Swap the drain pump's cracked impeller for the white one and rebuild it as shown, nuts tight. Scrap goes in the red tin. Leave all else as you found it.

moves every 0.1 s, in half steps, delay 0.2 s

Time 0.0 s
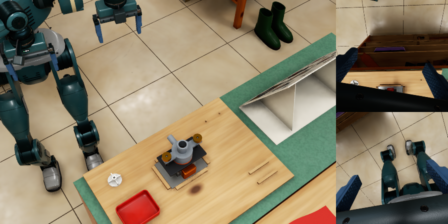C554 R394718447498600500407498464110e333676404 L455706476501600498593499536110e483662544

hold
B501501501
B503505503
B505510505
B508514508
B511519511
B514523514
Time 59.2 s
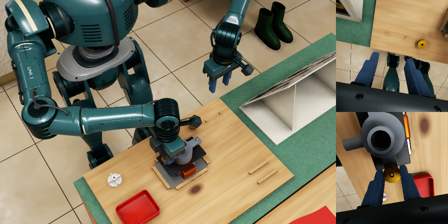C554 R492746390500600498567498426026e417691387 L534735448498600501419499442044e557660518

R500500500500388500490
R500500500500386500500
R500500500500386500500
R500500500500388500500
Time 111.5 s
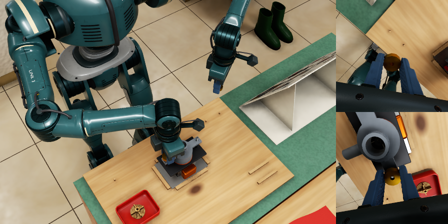C554 R493746391500600498546498411025e418695388 L534737449497600500462499408027e557660518

R496502499500448500500
R498502499500410500500
R500500500500392500500
R500498500500390500500
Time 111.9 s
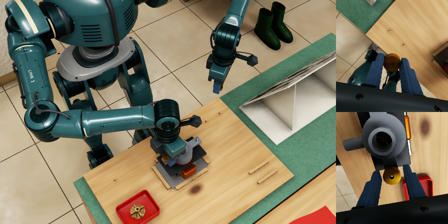C554 R492746390500600498568498426037e418695388 L534737449497600500462499408027e557660518

R502498501498388499500
R500500500498388499500
R500500500500390500500
R500500500500390500500
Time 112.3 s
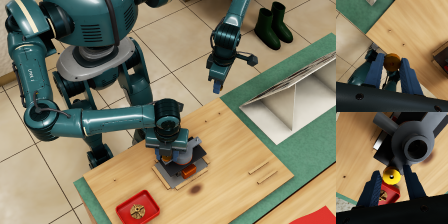C554 R493746390502600498600498500037e418694388 L534737449497600500462499408027e557660518

R501500498500388500500
R501500498500388500500
R500500500500390500500
R500500500500390500500
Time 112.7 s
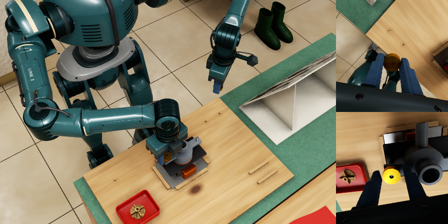C554 R493746389502600500568498574037e418693388 L534737449497600500462499408027e557660518

R500498500500388500500
R500500500500388500500
R500500500500388500500
R500500500500390500500
